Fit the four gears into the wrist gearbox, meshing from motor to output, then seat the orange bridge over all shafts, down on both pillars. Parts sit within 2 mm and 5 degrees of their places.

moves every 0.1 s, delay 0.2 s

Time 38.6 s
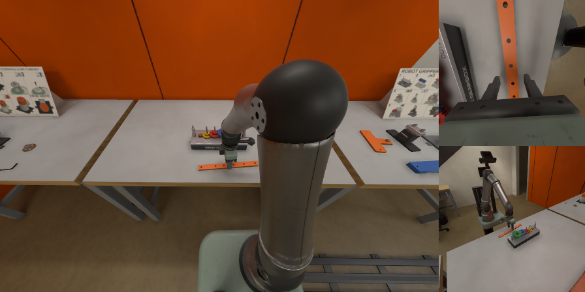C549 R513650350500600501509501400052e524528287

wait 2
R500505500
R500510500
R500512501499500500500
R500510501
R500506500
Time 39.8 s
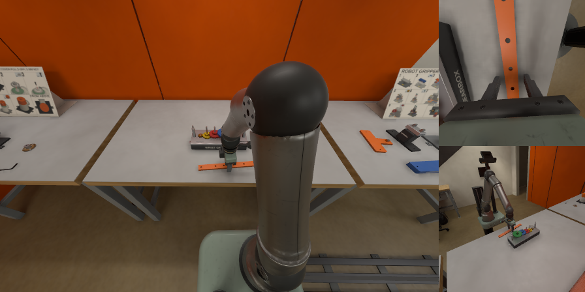C549 R513655350500600500509500400051e523529291

hold
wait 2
R500493500
R500485502
R498474509500501500500
R495465518
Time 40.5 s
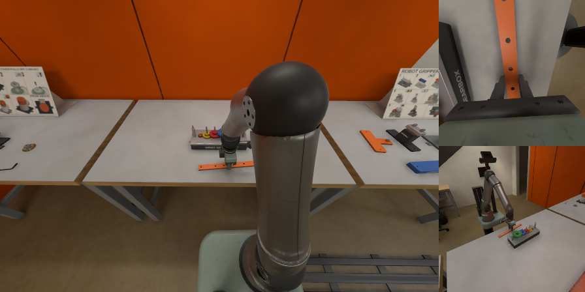C549 R513653351500600500509500400028e524528289

R492461527500502500500
R490462533500503500500
R489464536500503500500
R490464537500502500500
R489466539500502500500
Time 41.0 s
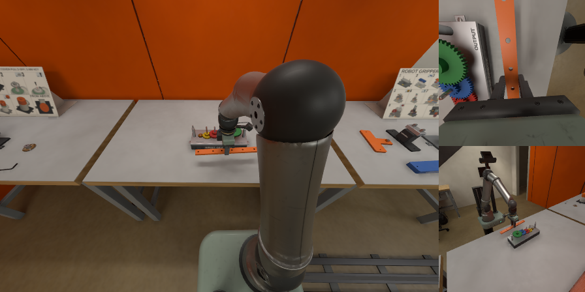C549 R509634364500600499505499400028e523528289

R488471540501503500500e486512521
R489483539501503500500
R490493535500502500500
R493501525500502500500
R496503513
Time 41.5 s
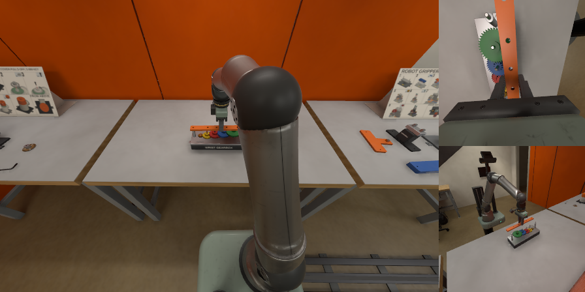C549 R504619385500600500500500400028e517536302

R498502505
hold
R500499500
hold
hold
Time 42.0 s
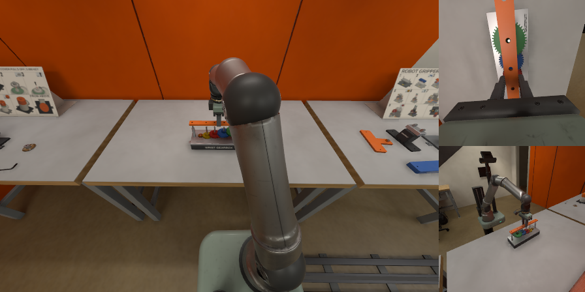C549 R502621391500600500499500400028e516538305

R500503499
R500507499
R500507500501500500500
R500505500
R500504500
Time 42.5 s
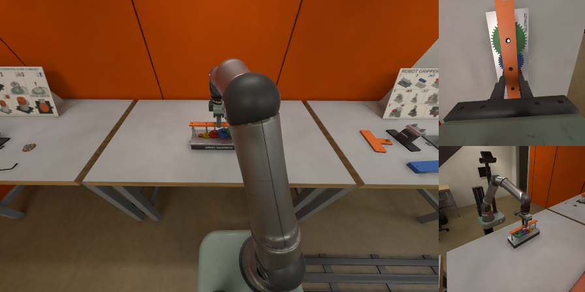C549 R502623390500600500499500400028e515538305

R500504500
R500504500
R500503499
R500504500
R500505500
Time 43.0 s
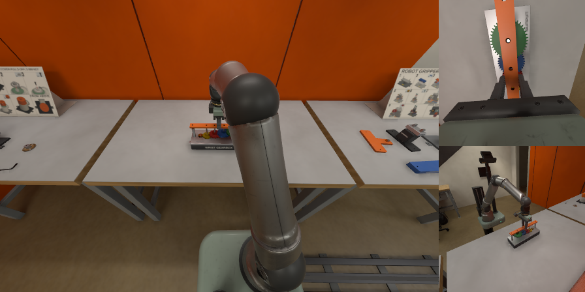C549 R502625390500600501499501400028e515538305

R500506500
R500505500
hold
hold
R500501500500500500524
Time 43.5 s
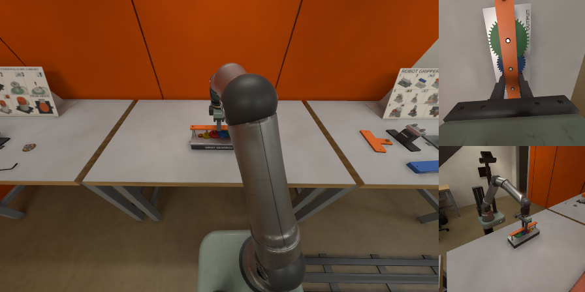C549 R502628391500600501499501400028e515539306

hold
hold
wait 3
R500494500
R500486499
R501474496
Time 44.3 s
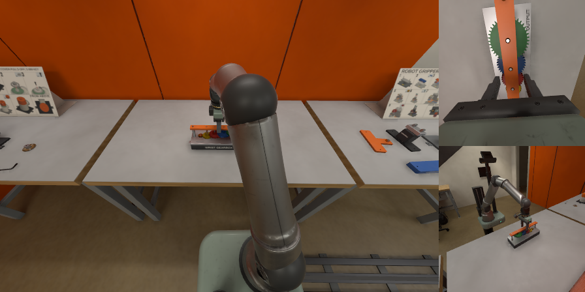C549 R502628390500600501499501400052e515539306

R503465491
R507464478
R510470466
R511476461
R510481464
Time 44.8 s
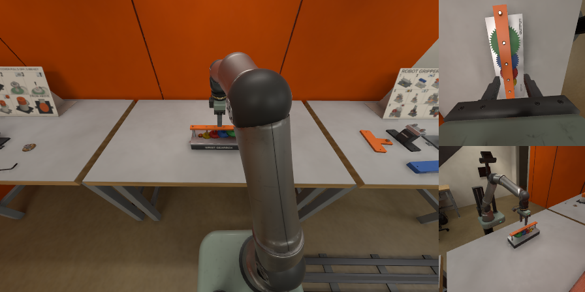C549 R505611381500600501499501400052e520531294

R507487474
R504492484499500500500
R501497493
hold
R500500500
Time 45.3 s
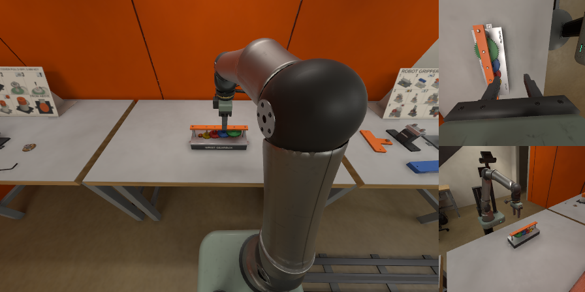C549 R508604369500600501499501400052e526526282

hold
hold
hold
hold
hold
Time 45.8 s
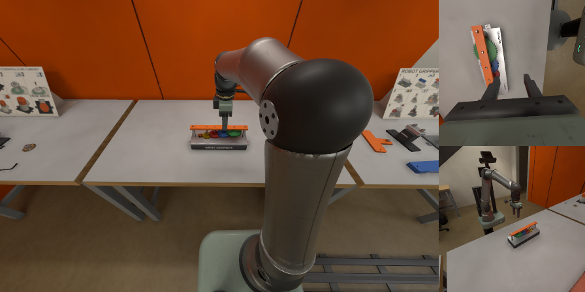C549 R508604369500600500499500400052e526526282

hold
hold
hold
hold
hold
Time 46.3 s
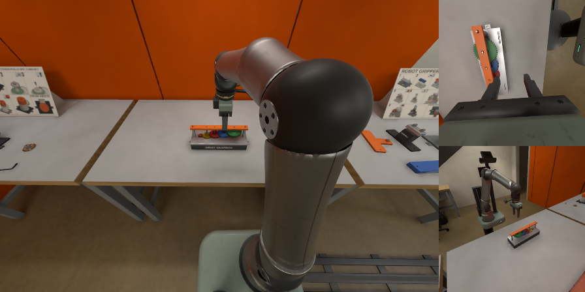C549 R508604369500600500499500400052e526526282

done
